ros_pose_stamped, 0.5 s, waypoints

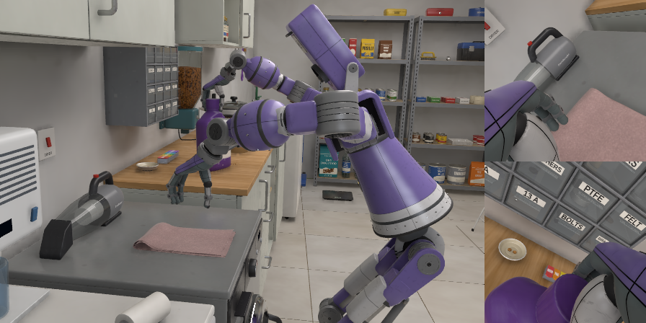R 608 -401 301, -1 0 -100, 99 -17 -1, 46, tips 17 9 124, 18 72 126, 2 68 126, -12 60 122. L 494 334 130, 0 0 -100, -94 34 0, 71, tips 15 -4 124, 21 -90 125, 4 -90 125, -12 -91 122. Camera 176 1543 502, 15 -97 -21, -99 -16 2
right_pose: {position: {x: 0.6078, y: -0.4009, z: 0.3005}, orientation: {x: -0.765, y: -0.644, z: 0.002, w: 0.003}}
right_gripper: {position: 0.0455}
right_thumb: {thumb_x: 0.0166, thumb_y: 0.0095, thumb_z: 0.1243}
right_index: {index_x: 0.0183, index_y: 0.0721, index_z: 0.1261}
right_middle: {middle_x: 0.0016, middle_y: 0.0680, middle_z: 0.1262}
right_ring: {ring_x: -0.0123, ring_y: 0.0603, ring_z: 0.1217}
left_pose: {position: {x: 0.4937, y: 0.3340, z: 0.1299}, orientation: {x: -0.574, y: 0.819, z: 0.001, w: 0.001}}
left_gripper: {position: 0.0709}
left_thumb: {thumb_x: 0.0150, thumb_y: -0.0039, thumb_z: 0.1240}
left_index: {index_x: 0.0210, index_y: -0.0899, index_z: 0.1252}
left_middle: {middle_x: 0.0041, middle_y: -0.0897, middle_z: 0.1253}
left_ring: {ring_x: -0.0125, ring_y: -0.0909, ring_z: 0.1216}

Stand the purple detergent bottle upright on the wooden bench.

right_pose: {position: {x: 0.6070, y: -0.3993, z: 0.2982}, orientation: {x: -0.766, y: -0.643, z: 0.001, w: 0.003}}
right_gripper: {position: 0.0308}
right_thumb: {thumb_x: 0.0166, thumb_y: 0.0215, thumb_z: 0.1243}
right_index: {index_x: 0.0193, index_y: 0.0641, index_z: 0.1251}
right_middle: {middle_x: 0.0027, middle_y: 0.0640, middle_z: 0.1253}
left_pose: {position: {x: 0.4924, y: 0.3351, z: 0.1301}, orientation: {x: -0.574, y: 0.819, z: 0.000, w: 0.002}}
left_gripper: {position: 0.0712}
left_thumb: {thumb_x: 0.0151, thumb_y: -0.0036, thumb_z: 0.1240}
left_index: {index_x: 0.0210, index_y: -0.0900, index_z: 0.1251}
left_middle: {middle_x: 0.0041, middle_y: -0.0890, middle_z: 0.1253}
left_ring: {ring_x: -0.0125, ring_y: -0.0907, ring_z: 0.1216}
